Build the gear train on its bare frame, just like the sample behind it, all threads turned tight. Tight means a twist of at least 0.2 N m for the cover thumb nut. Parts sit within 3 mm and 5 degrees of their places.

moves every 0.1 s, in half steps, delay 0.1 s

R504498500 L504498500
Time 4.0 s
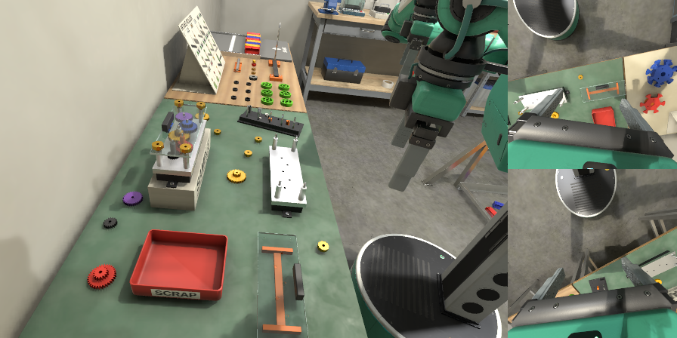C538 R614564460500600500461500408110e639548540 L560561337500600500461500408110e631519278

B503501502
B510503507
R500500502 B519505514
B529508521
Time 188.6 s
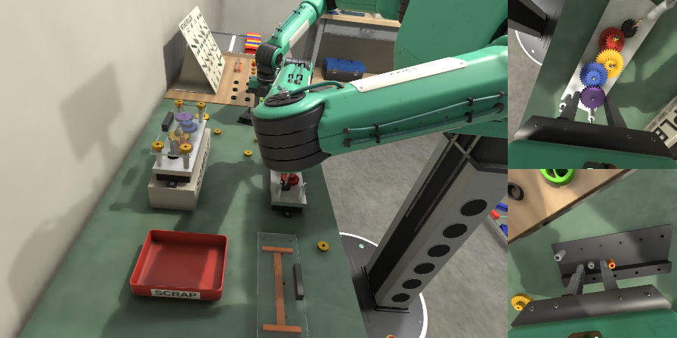C538 R520631500500600500595500469031e573533563 L533619430502600497405501469047e519552340

L502504500
L502504498
hold
L502500498
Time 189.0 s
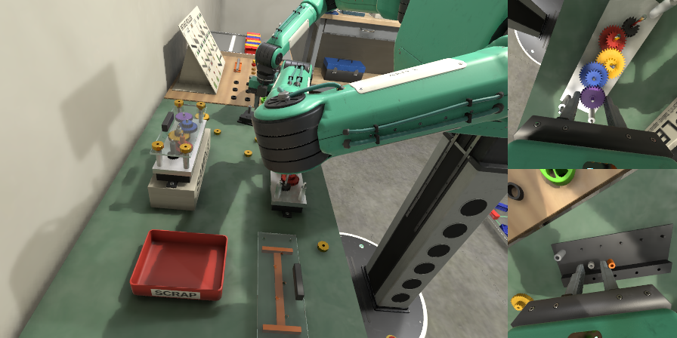C538 R520631500500600500595500469031e573533563 L533620430502600497405501469047e519553340

hold
hold
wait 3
L502500498500500500515
L502500498500500500509
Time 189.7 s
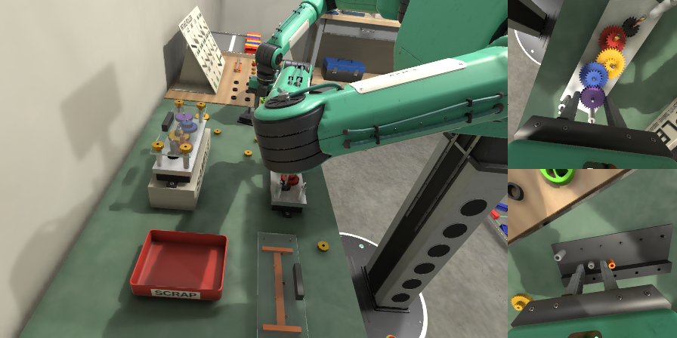C538 R520631500500600500595500469031e573533563 L533620430502600497405501469047e519553340

hold
hold
hold
hold
L502482498
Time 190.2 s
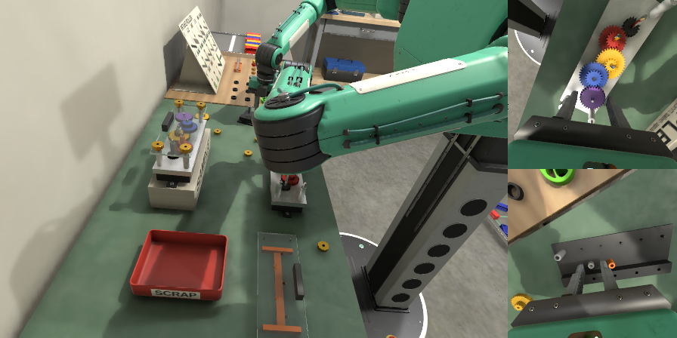C538 R520631500500600500595500469031e573533563 L533621430502600497405501469056e520553340

L502464496
L502450494
L502446492500498500503
L501456480500486500500
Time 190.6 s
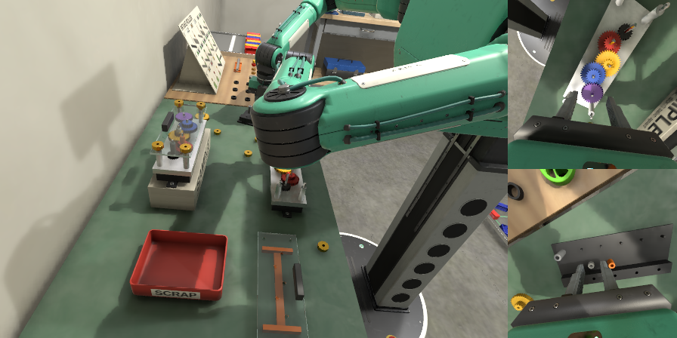C538 R520631500500600500595500469031e573533563 L533613429502600497405501469056e519550339

L501474466500474502495e499486468
L501488458500468502500
L503494458500466500500
L503496458500466500500
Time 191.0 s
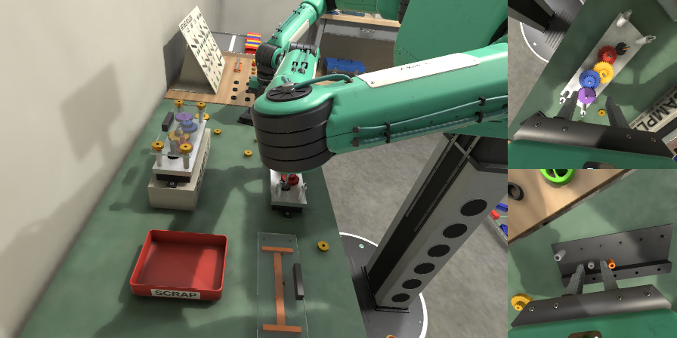C538 R520631500500600500595500469031e573533563 L533608422501600498413500452053e518547333

L503498458500466500500
L503496456500466500500
L503496456500466502497
L503496456502468502500
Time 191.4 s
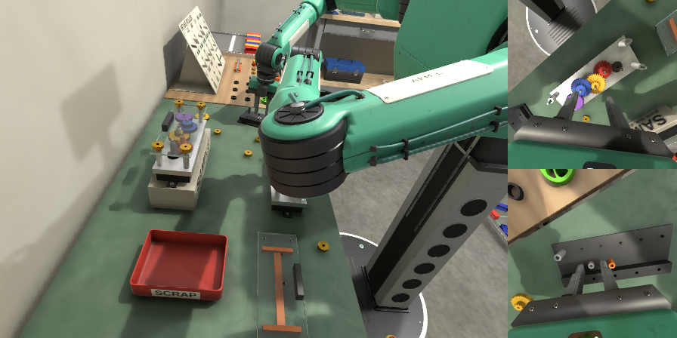C538 R520631500500600500595500469031e573533563 L533607414502600498428500431052e521549324

L503498454502468500500
L501500452500466500500
L501500452500466502500
L501500454500466502500
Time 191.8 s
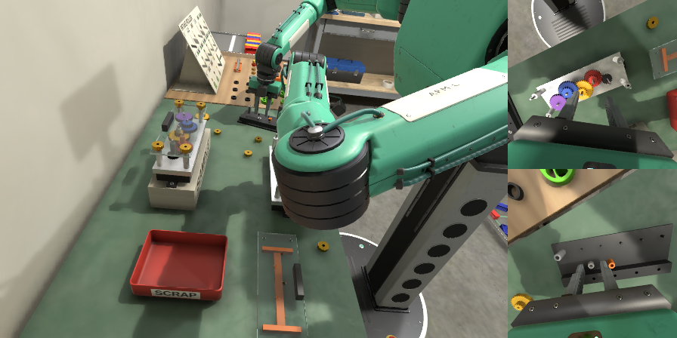C538 R520631500500600500595500469031e573533564 L533607404501600499447500415050e525550313

L501498454500466500496e521496453
L503498454500466500500
L505498454500468500500
L503498454500468500500
